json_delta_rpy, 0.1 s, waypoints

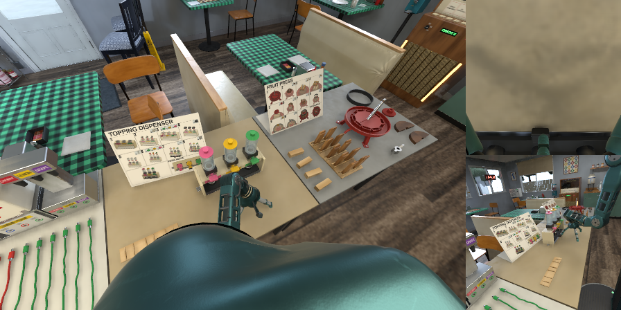R 327 -211 26, -1 0 -100, 49 87 -1, 148, tips 0 -109 135, 94 54 138, -93 54 138. Base. Head -25 55. Camera 95 -31 848, 52 -24 -82, -42 -91 0

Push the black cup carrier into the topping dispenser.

{"arm": {"position": {"x": 22.4, "y": 0.6, "z": 0.0}, "rotation": {"roll": 0.1, "pitch": 1.1, "yaw": 0.0}, "thumb": {"thumb_x": 0.0, "thumb_y": 0.1, "thumb_z": 0.5}, "index": {"index_x": -0.1, "index_y": 0.6, "index_z": 0.1}, "middle": {"middle_x": -1.9, "middle_y": 1.4, "middle_z": -1.9}}, "head": {"pan": -0.2, "tilt": 0.1}}
